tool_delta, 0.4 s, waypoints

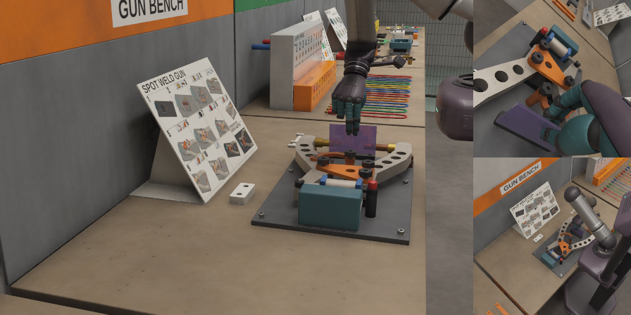R 284 372 1309, -7 100 -5, -36 -7 -93, 0, tips 17 42 124, 25 54 125, 9 55 125, -10 43 56, -22 42 51. Base. Camera 487, 0 32 95, 100 1 0

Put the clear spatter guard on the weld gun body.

R500499506500498502500t500531484i495484493m496486493r500500500l500500500 B500500500
